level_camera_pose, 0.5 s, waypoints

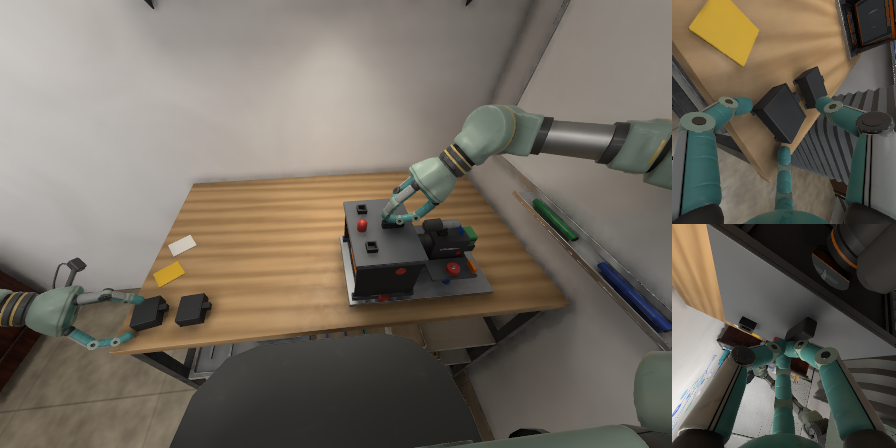R 118 370 388, -63 77 -6, 10 0 -99, 0, tips 0 -4 146, 2 5 144, -7 3 146. L -453 527 238, 79 57 23, 55 -82 15, 80, tips 0 48 147, 42 -24 147, -41 -24 147. Base. Head -6 46. Camera 1342, 0 72 70, 100 0 0
R529592347437577494510500401000t500500500i500500500m500500500 L387632310579557523555418515080t500500500i500500500m500500500 B500500500 E500500

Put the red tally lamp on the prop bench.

R529594347437577493510500401055t500535470i465476458m539479456 L387631310579557522555418516081i501500500
